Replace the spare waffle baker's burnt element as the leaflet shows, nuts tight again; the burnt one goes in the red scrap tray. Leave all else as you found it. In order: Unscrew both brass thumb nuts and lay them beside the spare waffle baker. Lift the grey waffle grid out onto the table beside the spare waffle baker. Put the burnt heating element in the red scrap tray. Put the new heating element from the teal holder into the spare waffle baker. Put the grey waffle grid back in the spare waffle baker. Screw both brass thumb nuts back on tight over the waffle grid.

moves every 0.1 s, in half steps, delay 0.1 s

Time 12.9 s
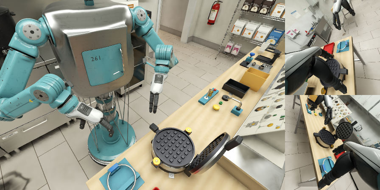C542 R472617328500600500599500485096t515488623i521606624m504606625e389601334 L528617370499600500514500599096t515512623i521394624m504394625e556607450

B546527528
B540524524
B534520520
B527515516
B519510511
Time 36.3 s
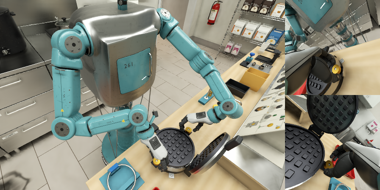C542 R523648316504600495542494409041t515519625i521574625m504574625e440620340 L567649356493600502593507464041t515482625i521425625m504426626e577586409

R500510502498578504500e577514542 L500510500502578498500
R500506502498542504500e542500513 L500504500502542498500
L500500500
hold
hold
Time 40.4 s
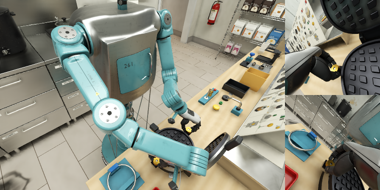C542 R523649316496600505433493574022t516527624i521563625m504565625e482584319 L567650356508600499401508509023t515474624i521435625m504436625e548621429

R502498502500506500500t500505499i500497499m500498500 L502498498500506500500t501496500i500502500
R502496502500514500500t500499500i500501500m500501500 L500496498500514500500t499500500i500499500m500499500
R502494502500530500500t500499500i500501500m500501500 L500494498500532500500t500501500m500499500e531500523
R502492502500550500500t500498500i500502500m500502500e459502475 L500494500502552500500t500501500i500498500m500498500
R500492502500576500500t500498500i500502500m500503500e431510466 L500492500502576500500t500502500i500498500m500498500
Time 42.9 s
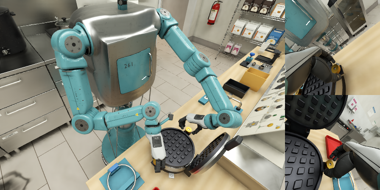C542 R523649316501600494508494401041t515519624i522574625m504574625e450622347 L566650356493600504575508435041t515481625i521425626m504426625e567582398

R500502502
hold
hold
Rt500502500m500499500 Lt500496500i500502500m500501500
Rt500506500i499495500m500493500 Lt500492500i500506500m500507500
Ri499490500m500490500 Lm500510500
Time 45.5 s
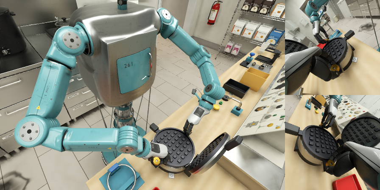C542 R523650317505600501597495523021t517528624i521563625m504564625e428595313 L567650356497600495553506585022t515472624i521436625m504435625e589598450

R500500494502404498500t500526491m501488496 L498500494500402500500t502481494i499511497m501505498
R502500494500398500500t499524491i499484494m501489496 L498500494500398500500t502483495i499509497
R504500494500392500500t499521493i499486496m501490497 L500500494498392500500t503484496i499508498m501504499
R504500496502388500500t498518495i499489497m501492498 L502500494498388500500t503484496
R504500496502388500500t497515496i499491498m501493498e630464507 L502500496500386500500t503484496i500507498
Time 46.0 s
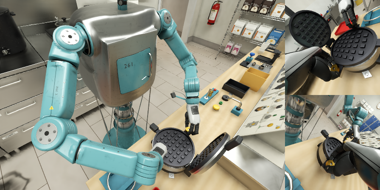C542 R522649317503600506540494591020t517528624i521563625m504564625e452592311 L566650356502600493464507593023t514473624i521436625m504435625e571615451

R504502498500388500500t497512497i499493498m500494498 L502500496500386498500t503485496i500506498
R504502498498390500500t496509497i500495498m500495498 L502502498502388498500t503486497m500503499e410522412
R504502500500396500500t496506499i500497499m500496499 L502500498502394498500t503487497i499504499
R506502500500408500500m501496498 L502500498502408498500i499505499
R504502500500442502500t497510498i499495499m501494498 L500500500502442500500
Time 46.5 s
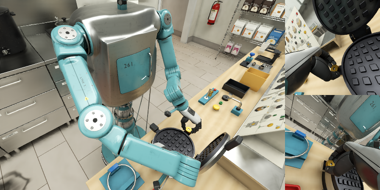C542 R522649316497600506447493584022t516527624i521563625m504564626e480584318 L567650356507600497402507520023t515474625i521436625m504436625e548621431

R504502502t498514496i499493498
Rt498512496 L500500500502496500500
R502502502500498500500t498511497i500494498
Lt502488497i500505498
Rt498514497i500493498m500492497 Lt502490498i500504499m500502499
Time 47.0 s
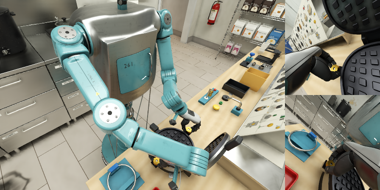C542 R522649316495600505433493574022t516527624i521563625m505565626e482584320 L567650356507600499400507503023t515473625i521436625m504435625e546620428

Rt499512497m500493497 Lt501491498i500503499
R502500502500506498500t499505499i500498499m500498499 L502500500500506500500t500497500i500501500m500501500
R502498502500514498500t500499500i500501500m500501500e490494488 L502498500500514500500t500501500i499500500m501500500
R502494504500532500500t500498500i500501500m500501500 L502494500500532500500t500501500i500499500m500499500
R502492504500552500500t500498500i500502500m500502500e461498473 L502492502500552500500t500501500i500498500m500498500
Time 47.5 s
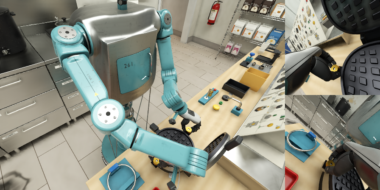C542 R523649316496600505439493579024t516526624i522564625m504566626e479583317 L567649356507600499401507511026t515475625i521435625m504435625e549621431

R502492502500576500500t500498500i499502500m500502500e433508464 L500492502502576500500t500501500i500497500m500497500
R500494502500596500500t500495500i499506500m500506500 L500494502502596500500t499503499i500494500m500494500
R500498502502606500500t500494500i499509500m500508500 L500498500500608500500t499506499i500492500m500492500
R500498500502608498500t500496500 L498498500500612502500t499505499
R498500500500610498500 L496500502500612502500t500502500
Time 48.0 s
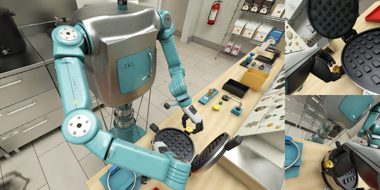C542 R523648316500600506513494599037t515520624i521572625m504573626e455588309 L567648356505600495439507579039t515481624i521428625m504427625e568617449

R498500500500610498500 L496500502500610502500e593430540
R500500500502604498500 L498500504500604502500t500499500
R500500498500598498500 L502498502500598504500
R500502500500594498500e428510514 L504500502500594504500
R500500504500590498500e443540533 L504500500500592502500
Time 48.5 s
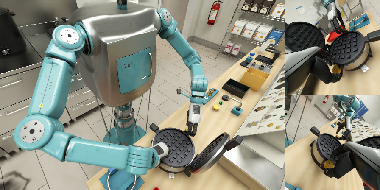C542 R523648316505600502589495546041t515519624i521575625m504575626e429590309 L566648356499600494529506595041t515481624i521425625m504425625e587599451

R502500504500590498500e461572555 L502500500500594502500
R502500500500596498500e480582566 L500498500500600504500
R502500496498604498500 L500498500500604502500
R502500496498608500500 L498498500500606502500
R500500496498610500500 L498500500502608502500
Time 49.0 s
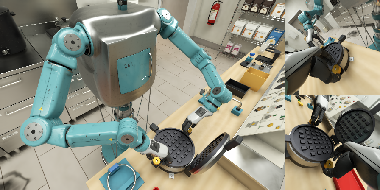C542 R523648317506600498592494461041t515519624i521575625m504575626e427609325 L567648356494600497593507536041t515481624i521425625m504425625e587593430

R500502498498610500500 L500502498502610500500
R500506498498608502500 L502504498502608498500
R498510500498602502500 L500508500502600498500
R498510500498586502500 L500510500502586498500
R500508502498550504500 L500506500502550498500
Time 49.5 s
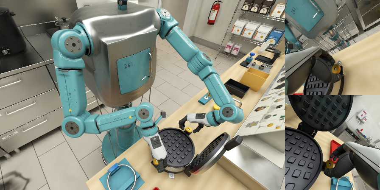C542 R523649316503600494521494402041t515519624i521575625m504575626e448622345 L566649356493600503583508445041t515481624i521425625m504425625e570583400

L500500500502518498500
R500500502498502502500
hold
hold
Rt500501500i500501501m500499500
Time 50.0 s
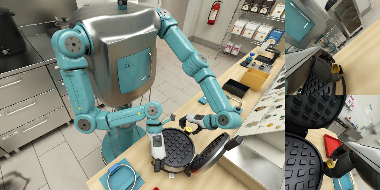C542 R523649316501600493507493401041t515519624i521575625m504575626e450622347 L567650356495600505574507434041t515481624i521425625m504425625e567582398

Rt500506500i500495501m500493500 Lt500494500i500506500m500506500
Ri500489500m500492500 Lt500492500i500508500m500508500
Ri500494500 Lt501487498i500508499m500504499
Rt500499500i500494500m500495500 Lt500499500i500502500m500501500
Rt501512497i500493498m500496498 Lt500501500i500502500m500502500
Rt502529490i500482493m500492496 Lt501481495i499512497m500507499
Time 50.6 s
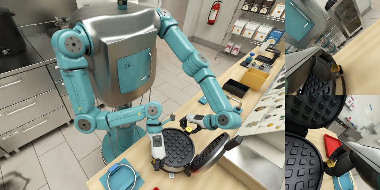C542 R523649316500600493507493401028t515523624i521566626m504566626e450622347 L567650356495600505574507434028t515475624i521433625m504431625e567582398

Rt504541482i499476489m500489494 Lt504463485i499524491m500513495
R500500498 Lt506454476i499530486m500515493
R500500498500484500500t506541481i499474489m500488496e482494482 L498500500500484500500t505458479i499527487m500513494
R498500496500460500500t506539482m501489496 L496500500500458500500t505460481i499527488m501513495
R498500496500432500500t505536485i501477491m501490497 L496500500500430500500t504465484i499524490m501512496e566524568
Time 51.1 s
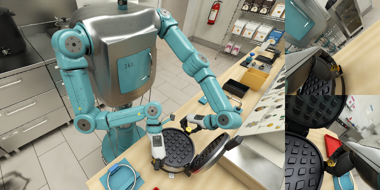C542 R523650317501600493516493401021t515527624i518564624m503562624e446621344 L567650356495600504580507440021t516471624i522436624m503435624e571584402

R500500496500408500500t502530488i502481493m501494498 L496502500500406500500t503470488i499520493m501510497
R500500498500392500500t500525492i502484495m501496499 L496502498500390502500t502476491i499516495m501507498
R500500498500388498500t499521494i502487496m501498499e416432416 L496502498498386502500t501480494i498512496m501505498e561542631
R500502500500390498500t498517495i501489497m501498499 L498502500498386502500t501485496i498509498m500504499
R500502500502392500500t499514496i501492497m500499499 L498502498498388502500t500487497i499507498m500503499
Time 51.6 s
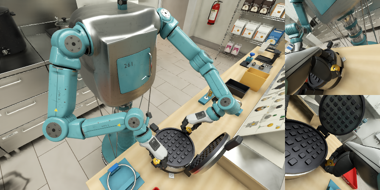C542 R523649316505600496586494450022t516527624i521565625m504563624e426608325 L567650356495600499596505526022t516473624i522436625m505435625e587593432

R498502500502396500500t499512497i500493498 L500502498498394502500t500489497i499506498m500502499
R498502498502404498500t501515496i499490497m500497499 L500504498498402502500i499505498
R500502498502410500500t502523493i499484495m500494498 L500504498498408500500t501485496i499507498m500503499e494524564
R500502498502412500500t504530489i499480493m501491497 L500502498498410500500t502479493i499512496m500505498
R500502498502412500500t504531488i499479492 L500502498498410500500t503471489i499517494m500508497
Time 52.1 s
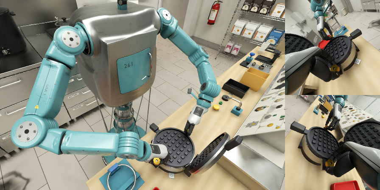C542 R523650316506600501593494536022t514528624i521565625m504564624e430594311 L566650356498600495538506592023t515473624i521436625m504435624e588599452

R500502498502406500500t504531488i499478492m501490497 L500502496498404500500t504470489i499518494m500509497
R500502500502398500500t503530489i499479492m500491497 L502502496498394498500t504470489m500510497
R500502500500392500500t503527490i499480493m500492497 L502500496498388498500
R498502500500388502500t503524492i498484495m500493497 L504502496500384498500t504473490i499516494m501508497
R498502500500388502500t502519494i498487496m500495498e630464513 L504502498500384498500t503478493i499513496m501506498
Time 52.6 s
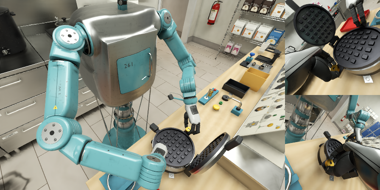C542 R523649316503600506529493596021t515528624i522565625m504563624e456591311 L566649356503600494449507585021t515472624i521437625m503436625e569616448

R498502500500388502500t502516496i499489497m500496499 L504502500500384498500t502482495i499509497m501505498
R498502500498394502500t502514496i500490497m501497499 L504502500500390498500t502485496i500507498m500504499
R498502500498402502500t502513497i500491498m501497499 L504502500502398498500t501487497i500506498m500503499
R498500498498428504500t502513497 L502502502502424498500t501489497i500505498m500502499
R498500498498464504500t502515496i499490497 L500502502502464496500t502488497
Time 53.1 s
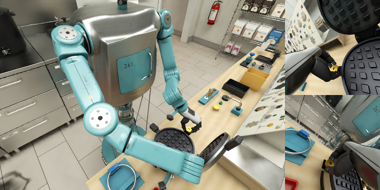C542 R523649316497600506439493579023t515527624i521565625m504563625e481584319 L567649356506600498400506505023t515473624i521437625m504435625e547620427

Rt502517495i499488496m500496498 L500502502502490498500t502485496i499507498m501504499
Lt502479494i499512497m501506498e506498498
Rt502518495 Lt503474491i499515495m501508497
Rt503520494i500487496m500495498 Li499516495
Rt503521494i500486496 Li499515495m500509497
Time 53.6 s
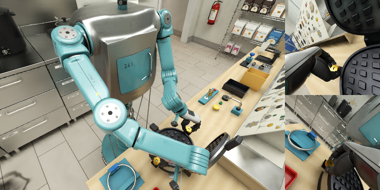C542 R523649316496600506432493573022t515527624i521564625m504563624e482584319 L567649356507600499400507496021t516472624i521436625m505435625e547619426

R496500498498504500500t501511497i500493498m500497499 L502500502502504498500t501487497i499508498m500504499
R496500498498512500500t500499500i499500500m501500500e492494490 L502498502502512498500t500501500i499500500m500500501
R496498498500526502500i499501500m500501500 L502496502502526500500i500499500m500499500
R498494500500544502500t501499500i500502500m500502500e469496477 L502494500500544500500t499501500i500498500m500498500
R498494500500566500500t501499500i500502500m500502500 L500494500500568500500t499501500i500498500m500497500
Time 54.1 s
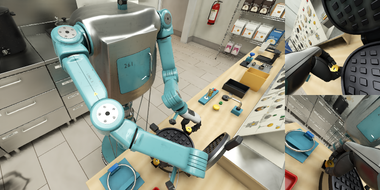C542 R523649316496600506447493584027t514524624i521566625m504565625e479583317 L567649356508600499401508514026t516476624i521435625m504434625e550620430

R500492500500590500500t501498500i500503500m500503500 L500494502500592500500t499501500i500497500m500496500e574496576
R500494502500606500500t501494500i500508500m500508500 L500494502502608500500t499506500i500492500m500493500
R500498502500610500500t501495500m500508500 L498496502502614500500t498506499m500494500
R500500500500612498500 L496500502500614502500i500494500m500495500e596448572
R500498500502612498500t500499500 L498500502500614502500t500501500
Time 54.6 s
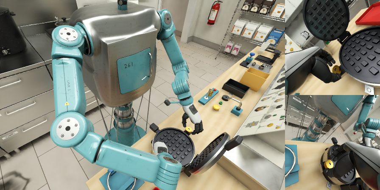C542 R523648316502600505534495594040t515519624i521574625m504574625e451588308 L567648356504600494453507588041t515482624i521427625m504426625e572614450

R500498500502608498500 L500498502500610502500
R500500500502602498500 L500498502500604502500
R500500500500598498500 L500498502500600502500t500499500
R500498502502592498500e436514517 L502498500498594502500
R502496506502588496500e453548537 L504498500498590502500
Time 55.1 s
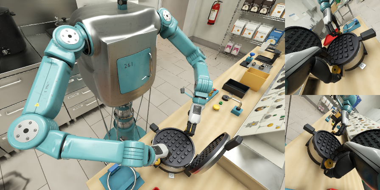C542 R523648316505600501595495530041t515519624i521574625m504575625e428589309 L566648356498600494543506590041t515481624i521426625m504425625e589597450

R502498504500590498500e467566551 L504500500500592502500
R502498500500594498500 L502498500500596502500
R504496496498598498500 L500498498500600502500
R502496496498604498500 L500500498500606502500
R502498496498610498500 L500500500502612500500
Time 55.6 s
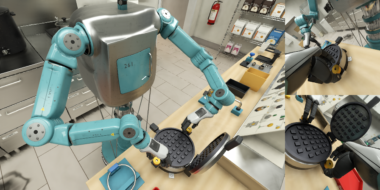C542 R523648316505600497585494447041t515519624i521574625m504575625e427607324 L567648356493600498597507523041t515481624i521425625m504425625e587591428

R500500498498612498500 L500502500502612500500
R500504500498606500500 L500506498502608500500
R500508500498598500500e594538564 L500510500502600498500
R500510502498576500500e575520546 L500508500500576498500
R500504502498538502500 L502504500500540498500
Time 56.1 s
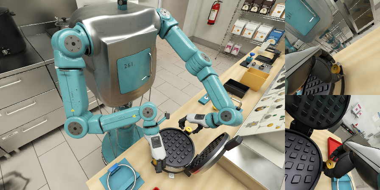C542 R523649316501600494512494401041t515519624i521574625m504575625e448620341 L566650356493600504578508438041t515481624i521425625m504425625e569582399

R502500502498512502500
hold
R500500500500500500500
Rt500505500i500495500m500496500 Lt500495500i500505500m500505500
Rt500511500i500490500m500490500 Lt500490500i500510500m500510500
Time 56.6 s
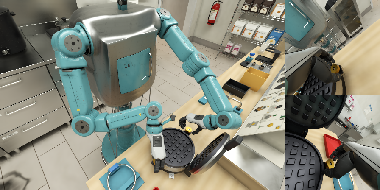C542 R523649316500600493507493401039t515520624i521574625m504574625e450620342 L567650356494600505575507434039t515480624i521426625m504426625e567582398

Rt501510499i500494499m500498500 Lt501490498i500506499m500503499
Rt500500501i500499500m500500501 Lt500501500i500501500m500501500
Rt500498500i500497500m500497500 Lt500502500i500503500m500503500
Rt501513497i500492499m500495499 Lt501483495i499512497m500508498
Rt503532488i499480493m501489496 Lt504464486i499524491m500513495
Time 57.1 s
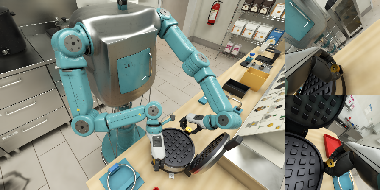C542 R523649316500600493508493401026t515525624i521565625m504567625e450620342 L567650356495600505575507434025t515474624i521434625m504434625e567582398

Rt506547477i499472487m501485494 Lt505457480i499528488m500513494
R500500498500488500500t505542480i499473488m501489496 L498498500500488500500t504462483i499525489m500511495
R500498496500464500500t505540481 L498498500500464500500t505461481i499526489m501512495
R502498496500436498500t505536484i499477491m500492497 L498500498500436500500t504462482i501525489e561518561
R500500496500408498500t505530488i499481493m500494498 L498500498500408500500t503468486i499520492m501510496
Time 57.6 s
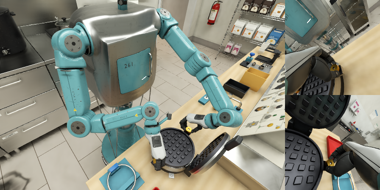C542 R523650316502600494532494405021t514527624i521564625m505563624e443619338 L567650356495600503589506454019t515471623i528440624m504435624e574584405

R500500498500390500500t504524492i499486495m500497499e404444424 L496500500500390502500t504475490i492512495m500507497
R500500500500384500500t503518495i500490497m500499500 L496498500498384502500t507482494i492507497m500504498
R500500500502386498500t502514497i500492498m499500500 L496498496498388502500t507486496i495508497m501503499
R500500500502394498500t502512497i500493498 L496500496498394502500t505487496i497508497e535522611
R500500500502402498500t502511497i500494498m501500500 L498500496498402502500
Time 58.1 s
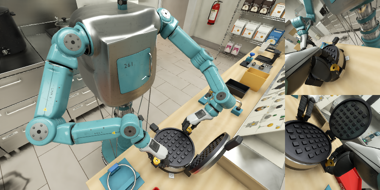C542 R523649316505600498597494476023t515527624i521565625m503564624e424601318 L567650356495600498586505550022t518472623i521436624m504435624e589593436

R500502500502408498500i499492498m501500500 L500500496498408502500t500484496i499510497m501504499e510514580
R500500498502412500500t503515496i499489497m501498499 L500500496498412500500t500477492i499514495m500506498
R500500498502414500500t503523493i499484495m500495498 L500500496498414500500t501467487i499520493m500509497
R500502500502414500500t503527490i500481493m500493497 L500500496498414500500t501468487e475540537
R500500500502412500500t503526491 L500500496498412500500t501467487i499520493m501510497
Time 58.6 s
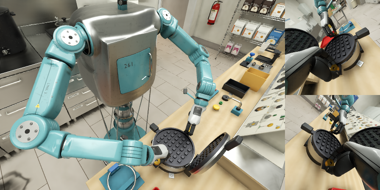C542 R523650316505600503584494554021t515528624i521566625m504564624e433591310 L566650356498600494523506597020t517472624i521437624m504436624e588598452

R500500500500402500500i499480493 L502500496498402498500t502469488i499518493
R500500500500392500500m500494498 L504500496498392498500t502473490i499515494m501509497
R500502500500386500500t504523492i498483494 L504500496498384498500t502478493i498511496m500506498
R500502500500384500500t504521493i499485495m500495498e632466515 L504500498500382498500t502483495i498508497m500505498
R498500498500390502500t504520494i499486496m501496499 L504500498500388498500t502487497i499506499m500503499
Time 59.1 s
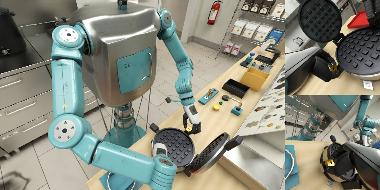C542 R523649316501600507502493600021t514528624i521565625m504563624e462588311 L566649356504600494432507573021t515472624i521437625m504435625e568616446

R498500498498402502500t504519495m501497499 L504500500502400496500t501489498i500505499e420524420
R498500500498434502500t504518495 L502500500502432496500t501489498i500505499
R498500500498470502500t504517495i500488496 L502500500502470498500t500490497
R498496500t503516496i500489497m500498499 L502496502502492498500t500490497i499504498
R498492500t503515496 L502492502
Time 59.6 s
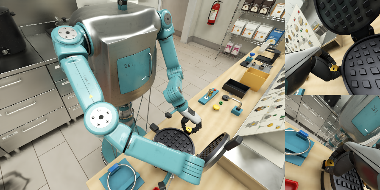C542 R523649316497600507454493588022t515527624i521565625m504563624e477584316 L567649356507600497405508531023t516473624i521437625m504435625e557619434

R498486500 L500484500t500486496i499506498
R496478500 L500476500t501479494i499511497m500506498
R498472500m500498500 L502472500t502474491i499514495m501508497
R500470500 L502472502
R502478498i499488496 L500480500t501477492m501510496
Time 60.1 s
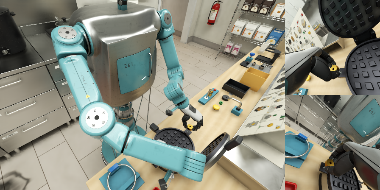C542 R523643316497600506454493588022t515527624i521565625m504564624e475582314 L567643356508600497405508531020t516471624i520437624m504435625e557618433

R500490498 L500490500t501478493i500513496m500509496
R500498500 Lt501480494i500511497m500509497
Lt501482494i500510497m500508497
Lt500485496i500508498m500506498
Lt500488497i500506498m500505498
